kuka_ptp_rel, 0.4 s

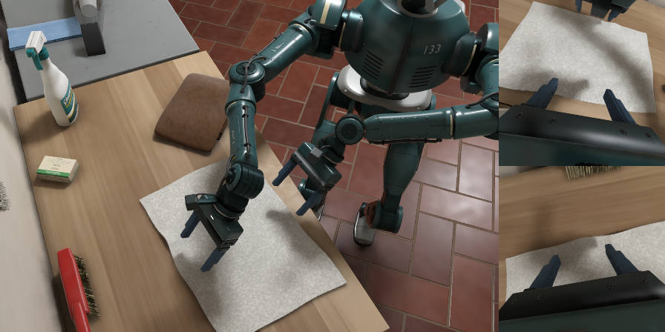R joints 90 25 -85 47 54 -75 -116, 723 -324 54, 47 -37 -80, -63 -78 -1, 85. L joints 108 -1 -108 84 -109 46 -118, 532 -168 73, 54 -44 -72, -62 -78 0, 86. Torso joints 311. Camera 1099 -91 940, -57 -18 -80, -32 95 2

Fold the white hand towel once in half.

R: PTP_REL {A1 -2.84, A2 -2.76, A3 -0.65, A4 -6.62, A5 -2.18, A6 6.00, A7 -1.05}
L: PTP_REL {A1 -5.82, A2 -4.60, A3 -2.42, A4 -8.85, A5 -1.97, A6 -3.52, A7 -2.06}
